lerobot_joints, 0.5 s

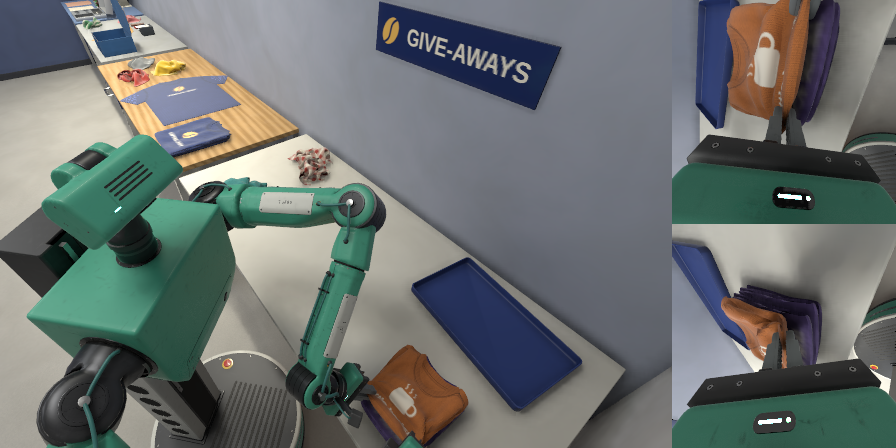R joints 61 49 -69 104 -94 53 -96, 620 -137 95, 25 63 -74, -52 -56 -65, 8. L joints 106 -7 -123 106 68 -85 69, 523 -46 92, 61 30 -74, -51 -56 -65, 7. Torso joints 607. Base. Camera 499 -371 950, -12 72 -69, 99 16 0
{"right_j1.pos": 61.0, "right_j2.pos": 49.1, "right_j3.pos": -68.9, "right_j4.pos": 103.7, "right_j5.pos": -93.7, "right_j6.pos": 52.6, "right_j7.pos": -96.3, "right_grip.pos": 7, "left_j1.pos": 106.4, "left_j2.pos": -7.0, "left_j3.pos": -122.7, "left_j4.pos": 106.0, "left_j5.pos": 67.9, "left_j6.pos": -85.0, "left_j7.pos": 69.3, "left_grip.pos": 7, "t1.pos": 607.1, "forward.pos": 0.0, "left.pos": 0.0, "turn_left.pos": 0.0}

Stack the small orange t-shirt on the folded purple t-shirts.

{"right_j1.pos": 59.7, "right_j2.pos": 49.8, "right_j3.pos": -68.9, "right_j4.pos": 104.0, "right_j5.pos": -93.9, "right_j6.pos": 51.1, "right_j7.pos": -97.4, "right_grip.pos": 5, "left_j1.pos": 105.5, "left_j2.pos": -8.2, "left_j3.pos": -123.3, "left_j4.pos": 105.2, "left_j5.pos": 67.3, "left_j6.pos": -85.4, "left_j7.pos": 69.6, "left_grip.pos": 4, "t1.pos": 607.0, "forward.pos": 0.0, "left.pos": -0.1, "turn_left.pos": 0.0}
